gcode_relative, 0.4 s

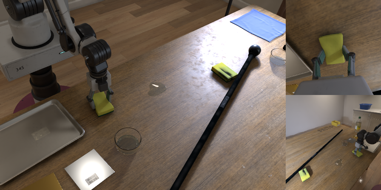R 540 46 20, 0 0 -100, 17 99 0, 55. Base. Camera 1187 -327 829, -51 47 -72, 64 77 6

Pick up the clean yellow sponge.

G91 G1 X2.9 Y12.9 Z33.0 A0.0 B0.0 C0.0 S54.7
